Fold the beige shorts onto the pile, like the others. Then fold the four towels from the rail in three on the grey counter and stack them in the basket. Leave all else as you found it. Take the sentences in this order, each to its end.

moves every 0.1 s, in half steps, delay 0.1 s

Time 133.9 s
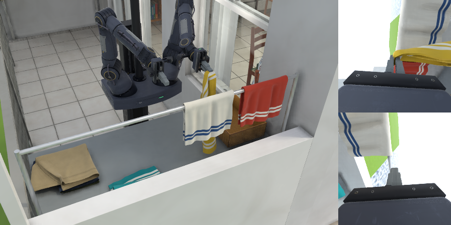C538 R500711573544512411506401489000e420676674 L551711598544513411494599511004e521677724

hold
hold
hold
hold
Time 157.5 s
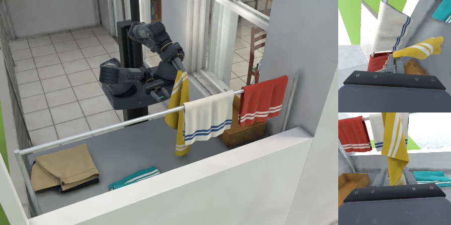C538 R495767625554513417416500445050e430723614 L518711597556567451445574539004e459704692

R503498505500508500505e524488510 L500498500504488501500
R503498505500508500503e524486512 L499498502504488501500
R503498505500508500496e522486512 L498498501504490501500e508518471
R501498504499508502500e520486511 L498498501504490501500
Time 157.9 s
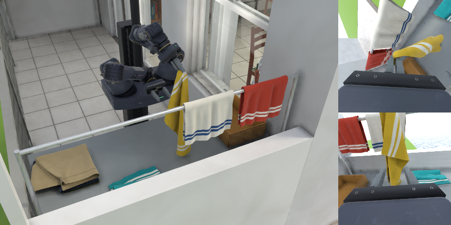C538 R495767626550513414413500450055e434721616 L518711597559568457442573536004e460705689

R501498502499506502500e516488510 L498498501504490501500
R501498504500506500500e515486512 L499498502504490501500e513514473
R501498504500506500500e515486512 L499498502504490501500
R501498502500506500500e512488511 L499498502504492501500
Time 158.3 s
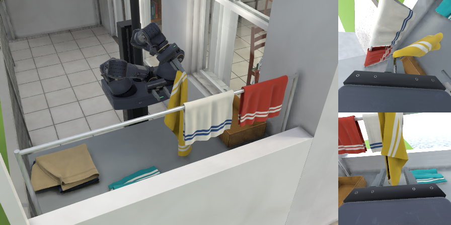C538 R496767626545513412411500455051e439717619 L518711596562570465439571534004e462709682

hold
R501498504500500500503
hold
hold
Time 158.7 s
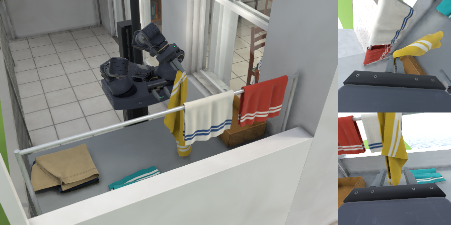C538 R496767626544513411410500456051e440716620 L517711596562570466438571534004e464710681

hold
R501500502500500500496
hold
hold
R499498502500500500506
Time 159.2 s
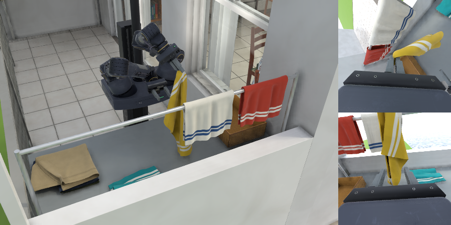C538 R496767626544514411410500456054e440717620 L517711596562570466438571534004e464709681

hold
hold
hold
hold
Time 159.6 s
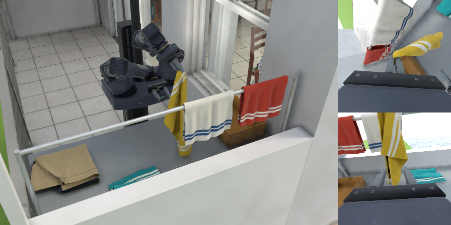C538 R496767626544514411410500456050e440716620 L517711596562570466438571534004e464709681

hold
hold
hold
hold
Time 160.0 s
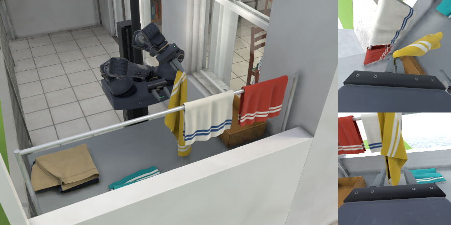C538 R496767626544514411410500456050e440716620 L517711596562570466438571534004e464709681

hold
hold
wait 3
R488498491500494500500e465476505
R475498477500486500500e427452512
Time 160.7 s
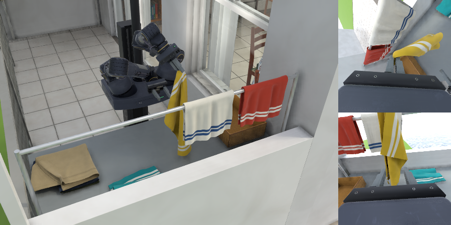C538 R496767626545514412411500455050e437714621 L517711596562571466438571534004e464710681

R467498469501482502500
R464498466501480502500
R460498465502480501500
R458498462502478501500e353470540
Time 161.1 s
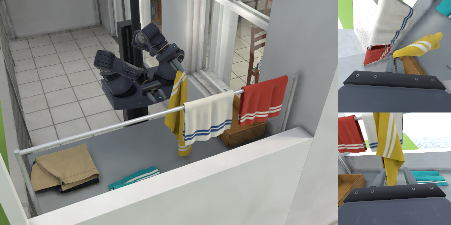C538 R489767619554515417416500445050e420707622 L517711596562570466438571534004e463709681

R460498463501476502500e356470559
R460498465501474502500e374468577
R460498465501472502500
R460498465501472502500
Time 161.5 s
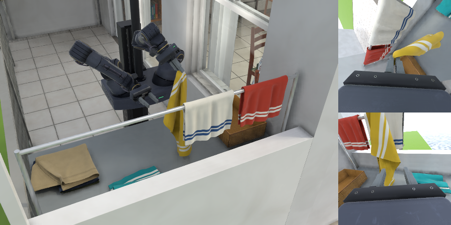C538 R479767609569516430429500430050e385699639 L517711596562570466438571534004e463709681

R460500465500472500500
R460502465500472500500e422520546
R463502469501474502500e413548533
R469502475499474502500e387594520
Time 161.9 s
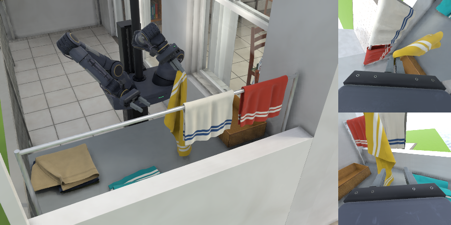C538 R471767602581517444443501418050e372700649 L517711596562570466438571534004e464709681

R479504484500478500500e376642507
R486504490500484500500e394662501
R486498490e416670507
R487494488498494501500e439694505
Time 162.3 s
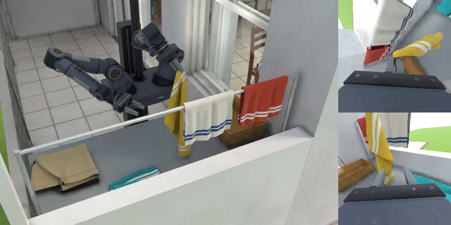C538 R466768597589518458457501410050e345735651 L517711596562570466438571534004e464709681

R492494492498492501500e467714500
R485500488498492501500e498718499
R477506486500488500500e517672505
R474508483502480501500
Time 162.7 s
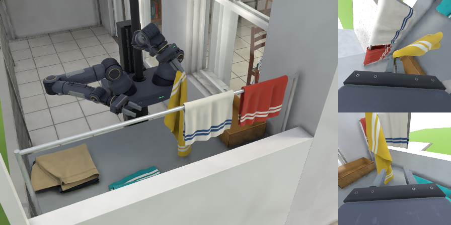C538 R462767593591517463463499407050e342777652 L517711596562571466438571534004e464709681

R475506483502476501500
R477504484500478500500
R479504486500480500500
R482502489500482500500
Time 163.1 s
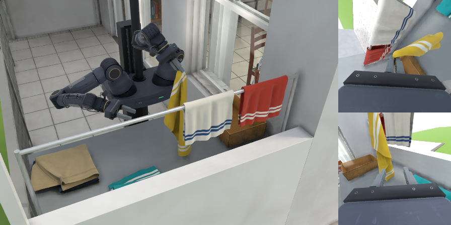C538 R456769589596518478478500402050e348789650 L517711596562570466438571534004e464709681

R489500493500488500500
R498500499
hold
hold
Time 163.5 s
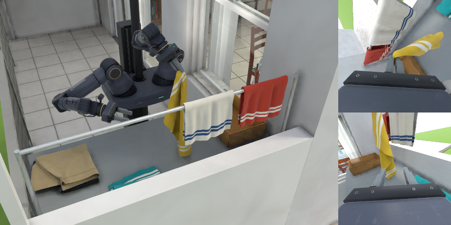C538 R454769587597517486485500401050e349791649 L517711596562570466438571534004e464709681

hold
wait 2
R503498505
hold
hold
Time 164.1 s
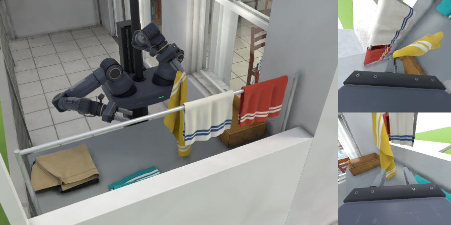C538 R455769588597518485485500401050e349791649 L517711596562570466438571534004e464709681

hold
B495500500
B483501500
B469501499
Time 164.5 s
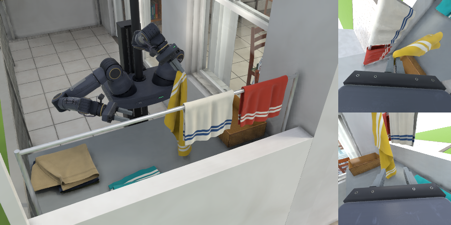C538 R454770588597518485485500401050e349791649 L517711597562571467438571534004e463709682

B457501499
B447502499
B442502499
B441502499
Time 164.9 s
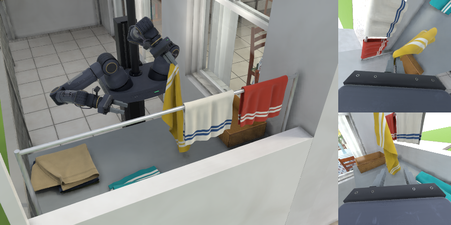C538 R444769610597518485485500401050e338791672 L506711619562570466438571534004e453709704

B446502499
L504502499 B453501499
B464501500
B478501500
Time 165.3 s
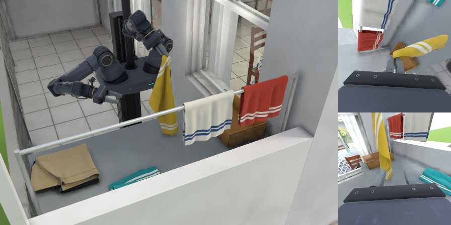C538 R435769629597517485484500401050e330791690 L498711638562570466438571534004e445709722

hold
hold
hold
hold
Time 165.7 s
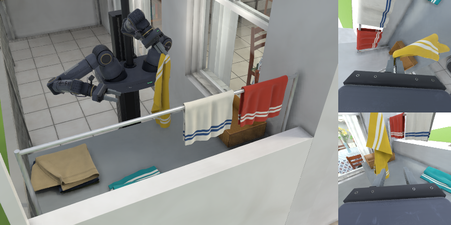C538 R435770630597518485484500401050e329791692 L497711638562571466438571534004e444709724

hold
hold
hold
hold
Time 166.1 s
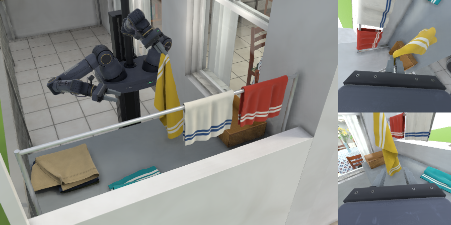C538 R434769631597518485484500401050e329791692 L497711639562570466438571534004e444709724

hold
hold
hold
hold
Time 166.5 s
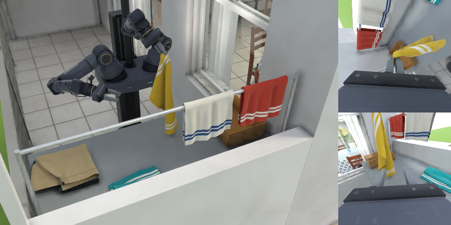C538 R434769631597518485484500401050e329791692 L497711639562570466438571534004e444709724

hold
hold
hold
hold
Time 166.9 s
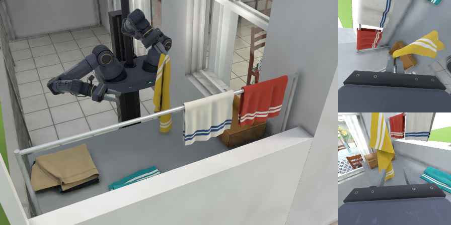C538 R434769631597518485484500401050e329791692 L497711639562570466438571534004e444709724

hold
hold
hold
hold
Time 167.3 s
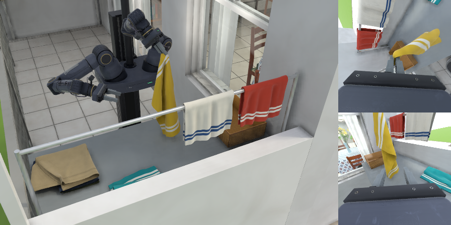C538 R434769631597518485484500401050e329791692 L497711639562570466438571534004e444709724

hold
hold
hold
hold
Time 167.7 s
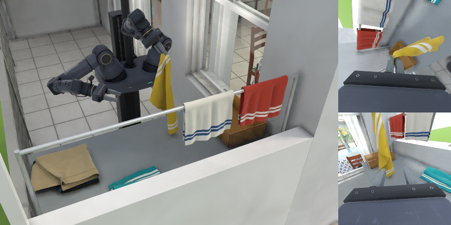C538 R434769631597518485484500401050e329791692 L497711639562570466438571534004e444709724

hold
hold
hold
hold
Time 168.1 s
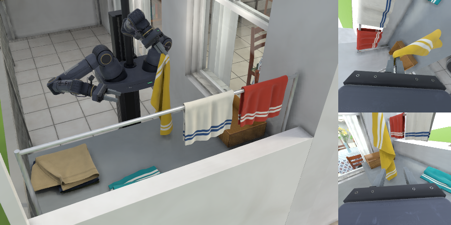C538 R434769631597518485484500401050e329791692 L497711639562570466438571534004e444709724

hold
hold
hold
hold
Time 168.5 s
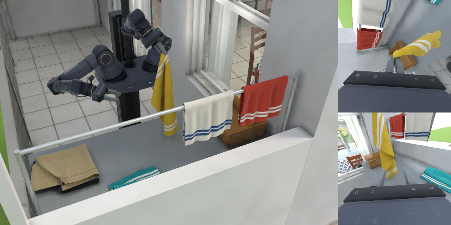C538 R434769631597518485484500401050e329791692 L497711639562570466438571534004e444709724

hold
hold
hold
hold
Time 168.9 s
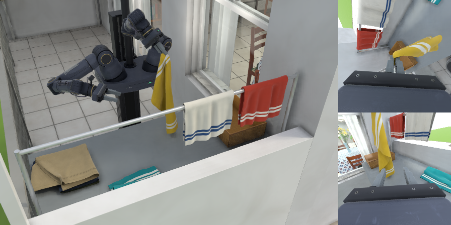C538 R434769631597518485484500401050e329791692 L497711639562570466438571534004e444709724

hold
hold
hold
hold
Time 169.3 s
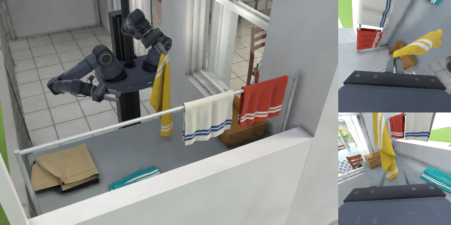C538 R434769631597518485484500401050e329791692 L497711639562570466438571534004e444709724

hold
hold
hold
hold
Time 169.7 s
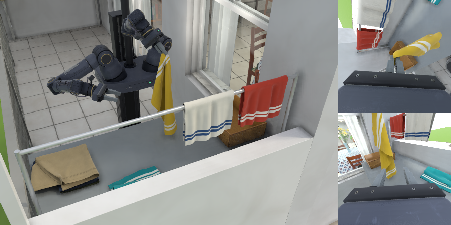C538 R434769631597518485484500401050e329791692 L497711639562570466438571534004e444709724

hold
hold
L504502491498504501500
L508504477493508504500
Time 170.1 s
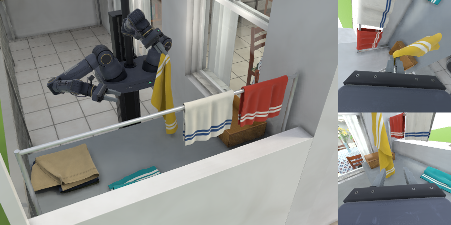C538 R434769631597518485484500401050e329791692 L497711638562570465439571535004e444709724

L507504471490510506500
L507502471490510506500
L506502469490510506500
L505504466488512505500
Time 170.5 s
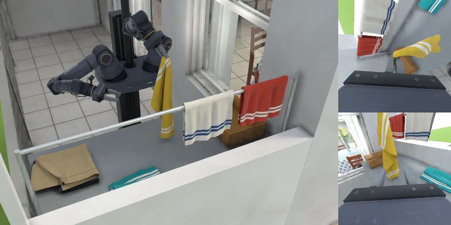C538 R434769631597518485484500401050e329791692 L499712630556570456438571535004e447709722

L502502468488512505500
L502500468488512505500
L503500466486512507500
L501500465483512508500
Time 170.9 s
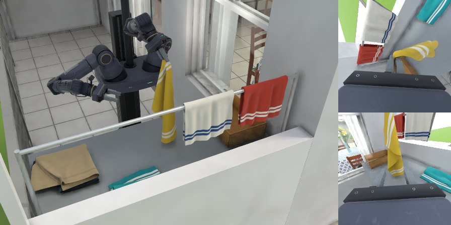C538 R434769631597518485484500401050e329791692 L499713623550568446439571534004e448708721

L498498467485512509500
L498496467485512509500
L498494467483512508500
L496494468481510510500
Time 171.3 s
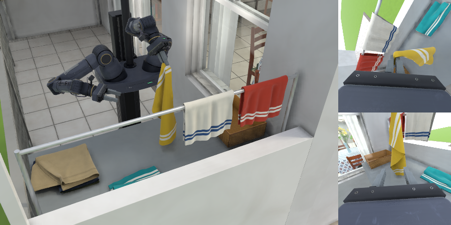C538 R434769631597518485484500401050e329791692 L499713614539564434438571532004e451707720

L496490468481510510500
L496488468481510510500
L495486470481510512500
L495484470481510512500
